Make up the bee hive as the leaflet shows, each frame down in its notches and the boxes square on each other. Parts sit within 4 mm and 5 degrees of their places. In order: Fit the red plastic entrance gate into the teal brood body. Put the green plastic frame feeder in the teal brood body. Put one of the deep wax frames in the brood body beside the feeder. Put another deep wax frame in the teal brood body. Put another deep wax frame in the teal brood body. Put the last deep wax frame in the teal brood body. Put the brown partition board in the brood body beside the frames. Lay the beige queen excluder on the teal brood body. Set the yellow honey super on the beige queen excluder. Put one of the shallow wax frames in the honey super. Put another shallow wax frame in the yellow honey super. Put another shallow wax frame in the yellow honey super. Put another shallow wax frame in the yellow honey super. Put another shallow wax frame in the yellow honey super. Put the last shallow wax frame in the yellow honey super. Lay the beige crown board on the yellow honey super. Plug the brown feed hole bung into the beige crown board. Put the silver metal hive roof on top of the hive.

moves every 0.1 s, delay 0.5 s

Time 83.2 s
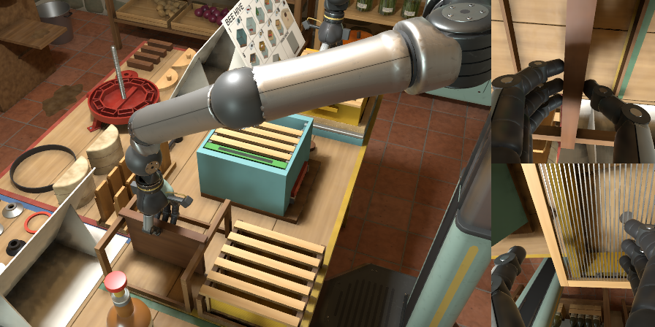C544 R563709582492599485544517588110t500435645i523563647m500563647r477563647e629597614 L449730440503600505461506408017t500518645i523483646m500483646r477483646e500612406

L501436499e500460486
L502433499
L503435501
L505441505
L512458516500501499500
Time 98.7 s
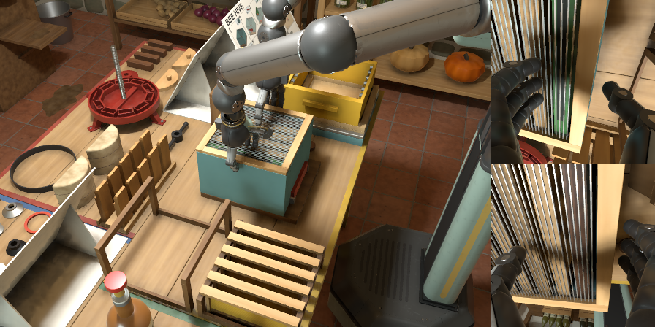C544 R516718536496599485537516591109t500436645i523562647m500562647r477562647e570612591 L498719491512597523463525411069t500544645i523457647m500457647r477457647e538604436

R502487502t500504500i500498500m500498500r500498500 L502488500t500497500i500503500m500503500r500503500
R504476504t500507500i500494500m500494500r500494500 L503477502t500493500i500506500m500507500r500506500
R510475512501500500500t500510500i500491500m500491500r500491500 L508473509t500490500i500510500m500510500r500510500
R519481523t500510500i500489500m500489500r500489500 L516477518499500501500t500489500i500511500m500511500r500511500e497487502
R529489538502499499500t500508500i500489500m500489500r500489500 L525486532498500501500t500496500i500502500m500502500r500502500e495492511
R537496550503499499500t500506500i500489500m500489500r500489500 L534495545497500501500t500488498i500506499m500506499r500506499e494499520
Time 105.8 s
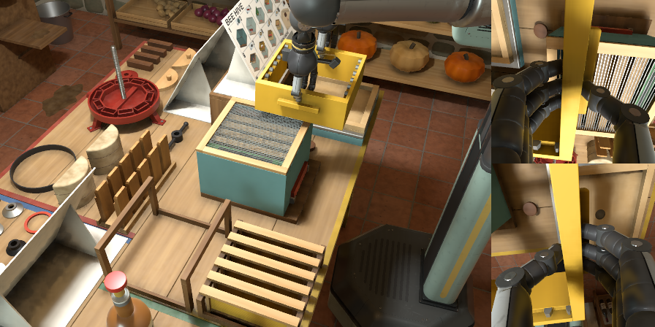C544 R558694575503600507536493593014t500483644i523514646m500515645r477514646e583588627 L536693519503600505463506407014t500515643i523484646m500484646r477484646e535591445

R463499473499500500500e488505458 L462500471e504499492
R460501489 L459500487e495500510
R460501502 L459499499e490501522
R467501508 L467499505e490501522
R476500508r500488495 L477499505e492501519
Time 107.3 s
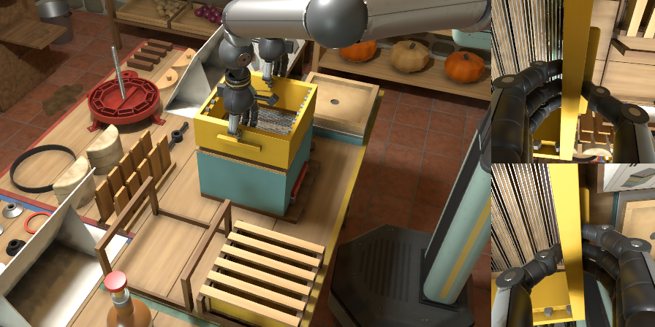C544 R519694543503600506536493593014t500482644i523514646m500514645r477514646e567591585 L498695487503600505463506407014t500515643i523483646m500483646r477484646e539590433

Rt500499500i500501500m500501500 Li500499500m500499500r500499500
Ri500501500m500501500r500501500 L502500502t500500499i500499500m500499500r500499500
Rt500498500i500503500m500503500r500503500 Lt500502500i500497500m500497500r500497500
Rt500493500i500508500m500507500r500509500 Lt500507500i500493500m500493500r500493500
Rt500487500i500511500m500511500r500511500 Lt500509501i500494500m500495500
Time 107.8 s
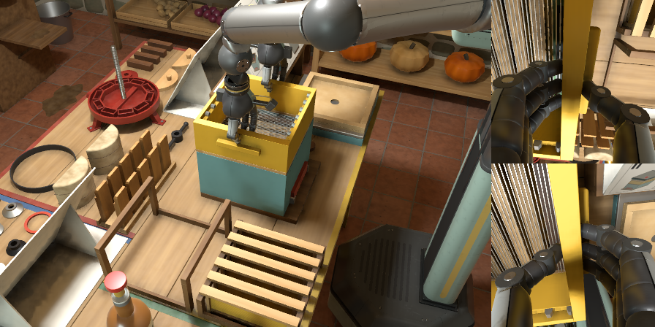C544 R519699544503600507536492593018t500480644i523516646m500516646r477516646e567594584 L497699488503600506462506408018t500517644i523482647m500482646r477482647e538592434

Rt500491500i500510500m500510501r500510500 Lt500508501m500496500
Rt500495500 Lt500504501
R502498501
Rr500501500 L502499502
hold
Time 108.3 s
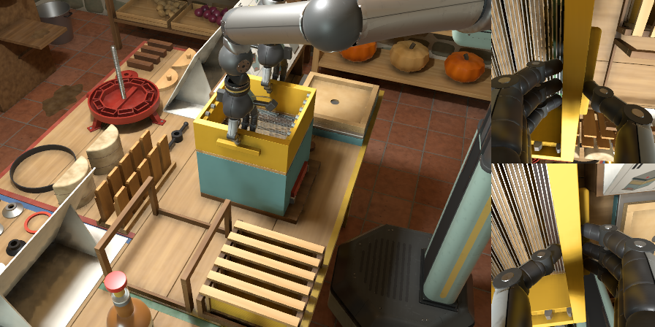C544 R519699544504600507536492593026t500476645i523521646m500520646r477521647e567594584 L497700489503600506462506408026t500521644i523478647m500478646r477478647e538593435

hold
hold
R502488501 L502487500
R503476501 L502475498t500498500i500502500m500501500r500502500
R505468504 L502472490t500499500i500501500m500500501r500501500
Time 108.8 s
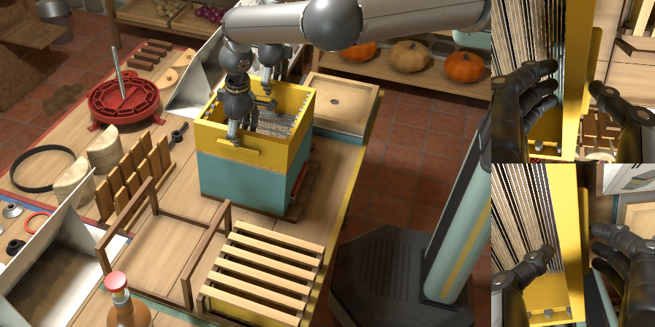C544 R519699544504600507536492593041t500470645i523529646m500528647r477529647e567594584 L498700489503600506462506408034t500527645i523475647m500475646r477475647e538593435

R508467508e504474512 L504476478t500494498i500504499m500503500r500504499
R518476519e507474523 L504484460t500499500i500502500m500501500r500502500e513491472
R529489531e510483538 L504494444t500499500i500501500r500501500e519495465
R537496542 L505502437t500493498i500504499m500504499r500504499e522500462
R542498549 L505509435t500500501i500501500m500501500r500501500e523505464
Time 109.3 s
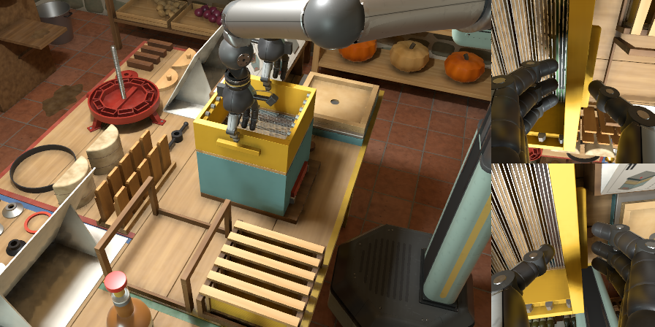C544 R519693545503600507536492593041t500470645i523529646m500529647r477529647e568588587 L498693488503600506462506408033t500526645i523476647m500475646r477476647e540589431

R543500550 L505518439t500498500i500502500m500502500r500502500e519510473
R544503551 L505527440t500502501i500499500r500499500e516512478
R543510550 L504533442i500499500r500499500e513518482
R540519546499499500500e530513544 L504536444499499501500e513522485
R538530542e529523539 L504537444e509519490
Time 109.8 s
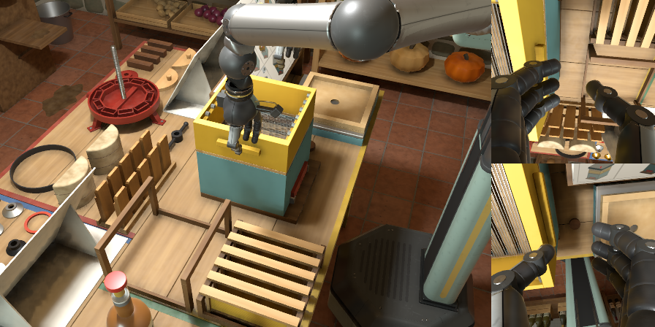C544 R535684563503600507536492593041t500470645i523529646m500529647r477529647e575578610 L499690457503600506462507408025t500521644i523480646m500478646r477480646e551587412

R535536540 L503535445e505518495
R534540540 L503536444m500499500e503520499
R534541540e533535529 L505537445e501523502
R534542540e538539529 L504537449e495525508
R534542539e537532523 L503536458e491526514
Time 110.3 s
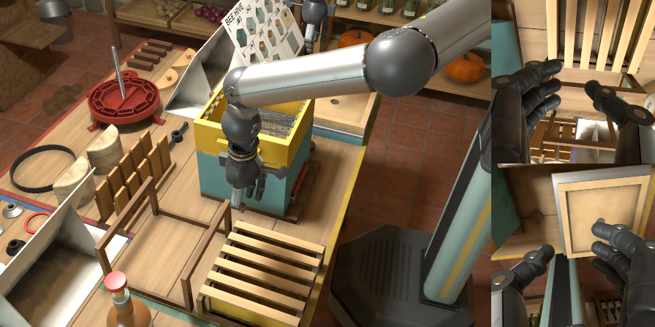C544 R557692589503600506536493593041t500470645i523529646m500529647r477529647e592582637 L501708425503600506463506407026t500523645i523479646m500479646r477479646e559596402

R533542539e539528520 L503532474
R533541538e538525516 L502525490
R531540537e537525512 L502513498
R528539533e531522508 L502504500
R519532522 L501499500
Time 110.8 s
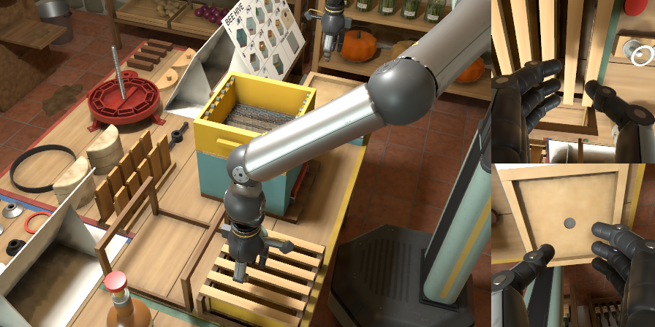C544 R575715611504600506535493593041t500470645i523529646m500529647r477529647e611599653 L502729396503600506463507407027t500523645i523479646m500478646r477479646e559609404

R510524510
R503513502
R500504500
hold
R502499500
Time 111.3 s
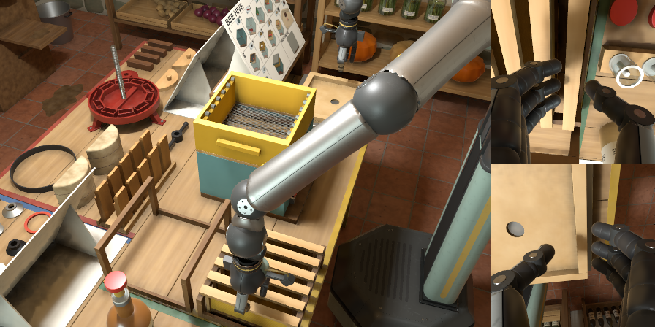C544 R589735628504600506536493593041t500470645i523529646m500529647r477529647e628611658 L503737394503600506463506407027t500523645i523479646m500478646r477479646e557614407

hold
hold
hold
R500500500
hold
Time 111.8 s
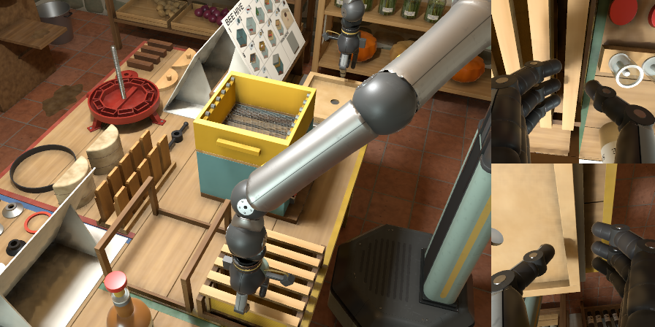C544 R590740629504600506535493593041t500470645i523529646m500529647r477529647e628613658 L502737394503600505463506407027t500523645i523479646m500478646r477479646e557614407

hold
hold
L500505501
L499513502
L499517503
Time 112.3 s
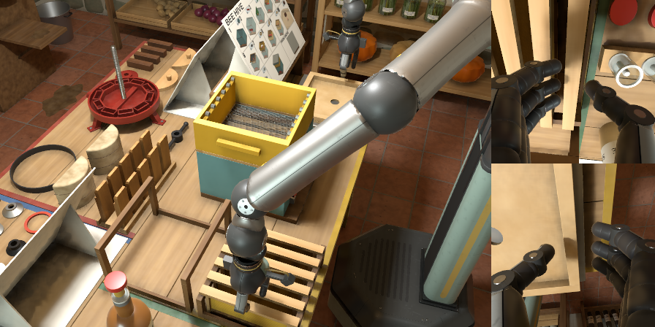C544 R590741629504600506536493593041t500470645i523529646m500529647r477529647e628613658 L502737394503600505463506407027t500523645i523479646m500478646r477479646e557614407

L499516502
L500512501
L501508501t500499500i500501500m500501500r500501500
L502504500t500496500i500504500m500504500r500504500
Lm500504500
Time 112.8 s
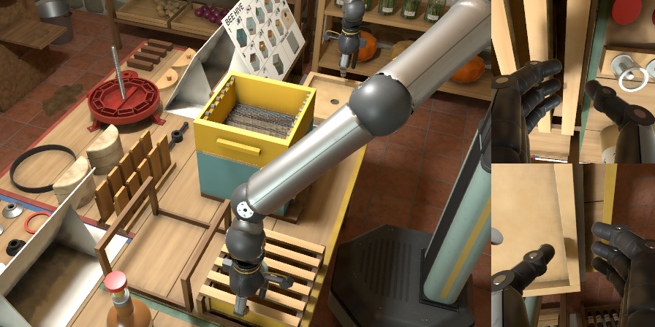C544 R590741629504600506536493593041t500470645i523529646m500529647r477529647e628613658 L502743394503600506463506407027t500523645i523479646m500478646r477479646e556619411

L501500500t500496500i500504500m500504500r500504500
Lt500496500i500504500m500504500r500504500
Lt500497499i500501500m500501500r500501500
Lt500487495i500506498m500506498r500506498
L501497500t500479490i500511496m500510496r500510496
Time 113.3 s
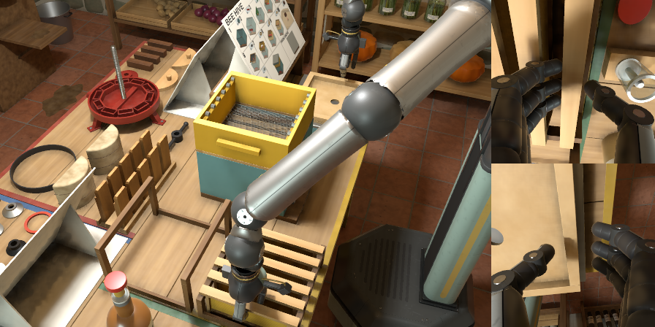C544 R591740629503600506535493593041t500470645i523529646m500529647r477529647e628613658 L502746394503600506463506407021t500520645i523481646m500481646r477482646e555624414

L502489501t500478490m500511496r500511496
L502478501i500513496m500512496r500512496
L501461500t500479490i500513495
L501446501
L503438506
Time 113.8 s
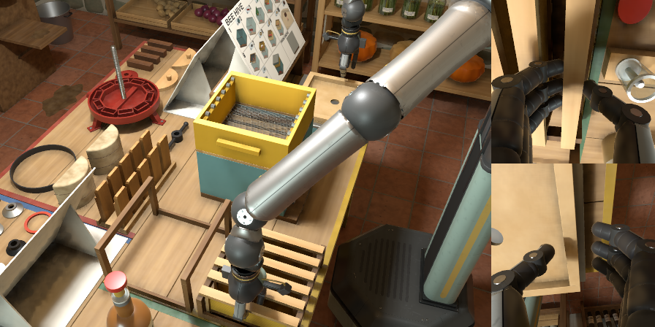C544 R590741629504600506536493593041t500470645i523529646m500529647r477529647e628613658 L501746394503600505463506407017t500517644i523483646m500483646r477483646e555624414

L504438514
L504444530
L505453545
L506458555
L507461557
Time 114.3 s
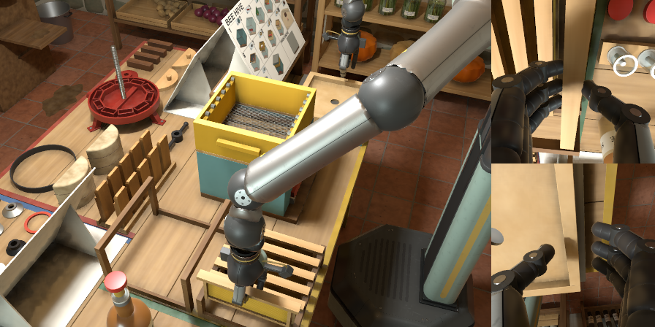C544 R590740629504600506536493593041t500470645i523529646m500529647r477529647e628613658 L502724395502600505463506407016t500517644i523483646m500483646r477483646e561606401

L507462556
L506461557
L507462556e486486512
L507463557e482481517
L506464558e479475522
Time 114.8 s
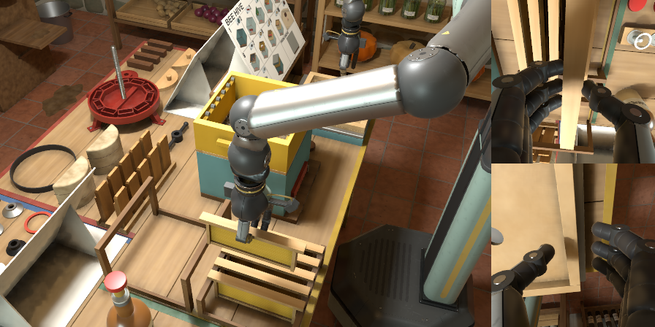C544 R590741629504600506536493593041t500470645i523529646m500529647r477529647e628613658 L504698419502600505463505407016t500517644i523483646m500483646r477483646e567595395

L507467559e478471526
L507475563e475475532
L508486565e473483537
L508494566
L507497568
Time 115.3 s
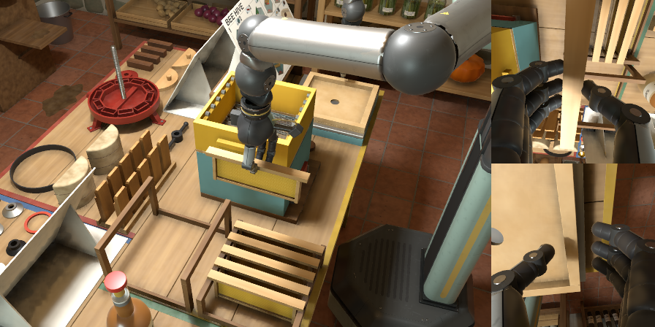C544 R591741629504600506535493593041t500470645i523529646m500529647r477529647e628613658 L507678450502600505463505407016t500517644i523483646m500483646r477483646e560586402

L507499567501500500500
L508500568e477497553
L508500567e480497556
L508499565e484500557
L509499566501500500500e489497559
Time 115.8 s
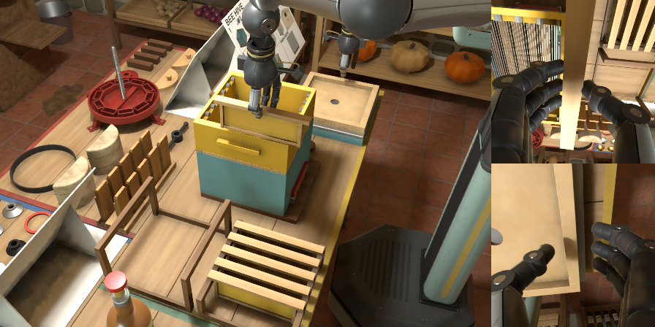C544 R590741629504600506535493593041t500470645i523529646m500529647r477529647e628613658 L510671486503600504463505407016t500517644i523483646m500483646r477483646e546578422

L508500560e495493559
L505499546e499494547
L504498530
L503499513t500480491r500513495
hold
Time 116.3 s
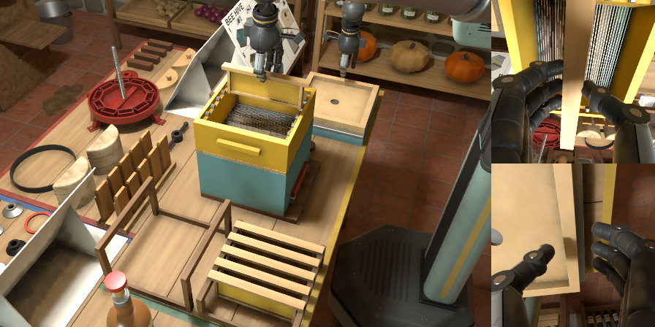C544 R591741629504600506535493593041t500470645i523529646m500529647r477529647e628613658 L514671523503600505463506407016t500517644i523483646m500483646r477483646e536576453

hold
hold
hold
hold
L500499499
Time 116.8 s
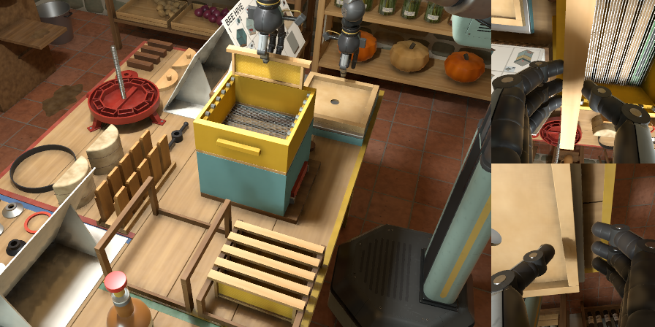C544 R591741629503600506536493593041t500470645i523529646m500529647r477529647e628613658 L516671539503600505463506407016t500517644i523483646m500483646r477483646e536575467

L500499497
hold
hold
hold
hold
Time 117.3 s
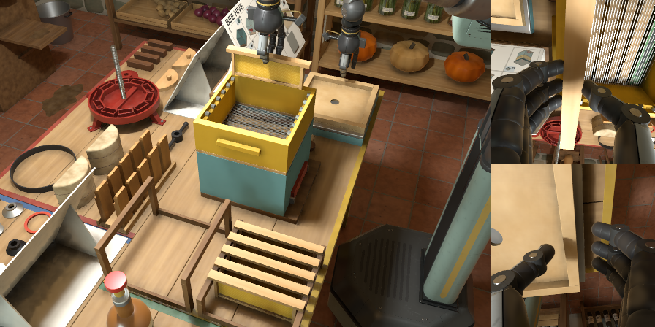C544 R591741629503600506536493593041t500470645i523529646m500529647r477529647e628613658 L516671539503600505463506407016t500517644i523483646m500483646r477483646e536575467

L502511499
L502523498
L503533497
L503536497500499500500
L502530497
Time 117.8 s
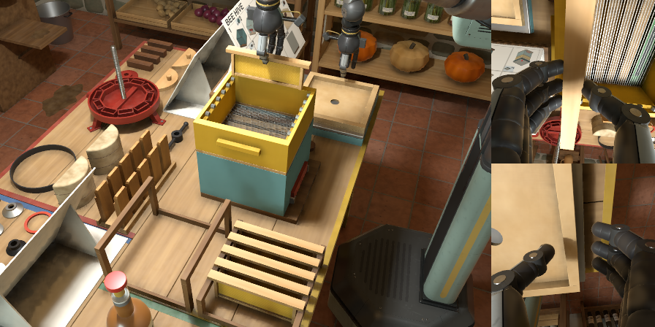C544 R591741629503600506535493593041t500470645i523529646m500529647r477529647e628613658 L516671538503600505463506407016t500517644i523483646m500483646r477483646e536575467

L501521498t500485494i500509497m500509497r500510497
L502517498t500495498i500503499m500503499r500503499
L502514499t500501500i500499500m500499500r500499500
L501508499
Li500499500m500499500r500499500
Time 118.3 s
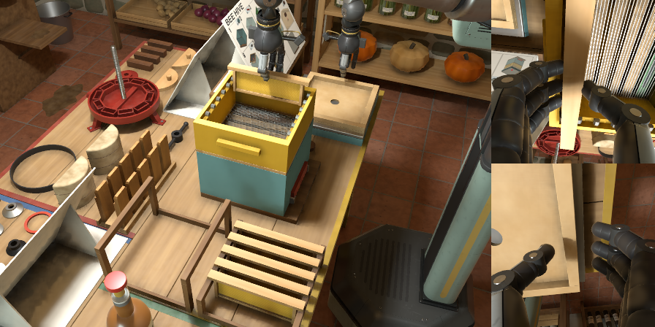C544 R590741629504600506535493593041t500470645i523529646m500529647r477529647e628613658 L516688538503600505464506407016t500517644i523483646m500483646r477483646e534585469

Lt500500499i500498500m500498500r500498500
Lt500501499i500497500m500497500r500497500
L500500498i500496500m500496500r500496500
L501491497i500496501m500496501
L501481495r500496501e501486497
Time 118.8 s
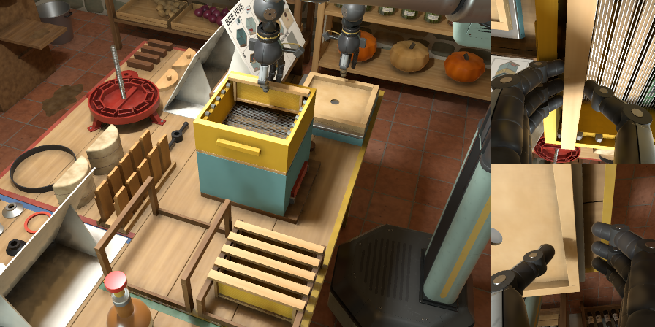C544 R591741629503600506536493593041t500470645i523529646m500529647r477529647e628613658 L517693538503600505464506407020t500520645i523482646m500482646r477482646e534589469

L500478484t500501501r500499501
L499482470t500502501m500500501
L497491452m500501500
L496497439m500501500
L496500434e509497449
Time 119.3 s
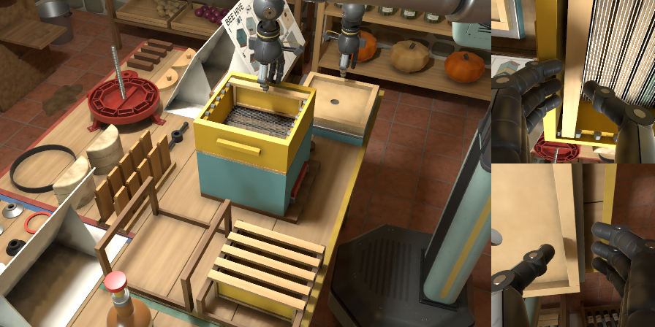C544 R590741629504600506536493593041t500470645i523529646m500529647r477529647e628613658 L517690537503600505464506407025t500521644i523479646m500479646r477479646e534586468

L495499433e513496450
L495499434e517497449
L497500435e520500451
L497499434e522501455
L496499434e524502458
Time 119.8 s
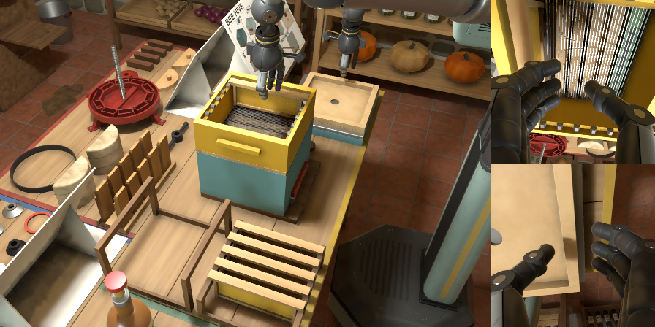C544 R590741629503600506535493593041t500470645i523529646m500529647r477529647e628613658 L515685511503600505464506407026t500522645i523478647m500479647r477478647e537582444

L495502433
L496506436e525515464
L496515438499501500500
L496524439
L496533445e515522482
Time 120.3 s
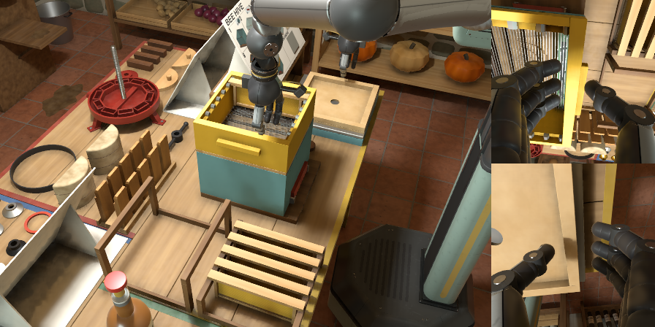C544 R591741629503600506536493593041t500470645i523529646m500529647r477529647e628613658 L512685475503600506464506407026t500522645i523478647m500479647r477478647e549581416

L497539450e509521489
L498543450e507522494
L497542452e504519498
L498542453
L497543452
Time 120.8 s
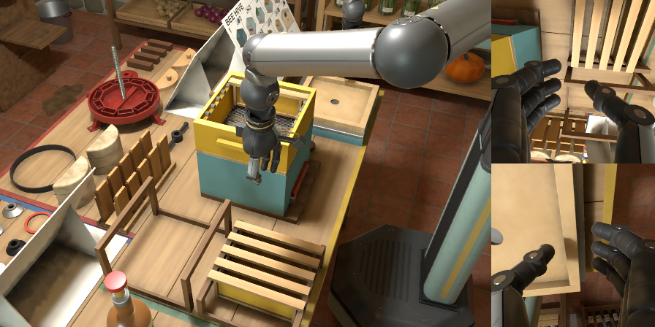C544 R591741629503600506536493593041t500470645i523529646m500529647r477529647e628613658 L509696442503600506463506407026t500522645i523478647m500479647r477478647e561591400

L497544456
L498542463
L499535478
L500526491
L501513499
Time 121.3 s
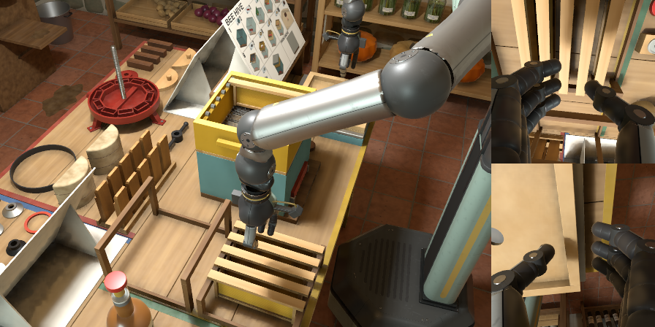C544 R590740629503600506536493593041t500470645i523529646m500529647r477529647e628613658 L507720414504600506463506407026t500522645i523478647m500479647r477478647e563601399

hold
hold
L501498501500500501500
hold
L501499500
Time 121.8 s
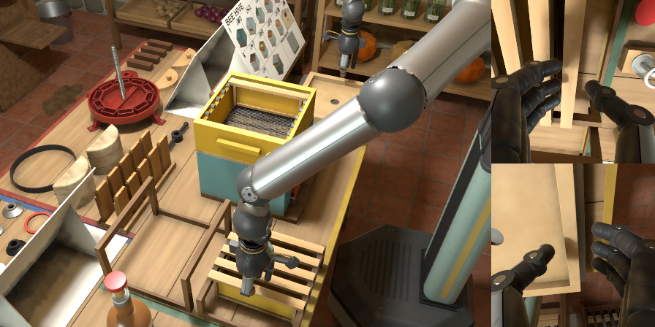C544 R590741629504600506535493593041t500470645i523529646m500529647r477529647e628613658 L506738403503600506463507407026t500522645i523478647m500479647r477478647e558612405

L502500501
L501506502
L500513503
L500515503
L501514502
